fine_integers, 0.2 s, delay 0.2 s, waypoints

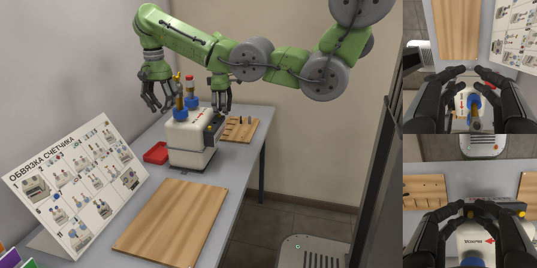R 481 -127 912, -5 0 -100, 0 100 0, 17, tips 18 -17 147, 18 16 146, -18 17 146, -18 -17 146. L 592 153 1031, 0 1 -100, 100 -1 0, 15, tips 19 15 147, 18 -15 146, -18 -15 146, -18 15 147. Base. Camera 147 891 1370, 35 -81 -46, -93 -36 -7
48057,-12714,91168,76,-30927,-3,1735,1827,-1694,14674,1842,1641,14636,-1842,1714,14635,-1842,-1694,14638,59237,15306,103075,-22264,-22113,-81,1459,1878,1518,14655,1842,-1540,14624,-1842,-1536,14639,-1842,1543,14651,0,0,0

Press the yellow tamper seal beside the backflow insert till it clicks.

48086,-12712,90972,99,-30776,-10,709,1827,-1194,14674,1842,1103,14643,-1842,1158,14640,-1842,-1294,14638,59207,15349,103092,-22176,-22222,-24,1474,1877,1491,14647,1842,-1552,14620,-1842,-1508,14645,-1842,1524,14634,26,0,-3
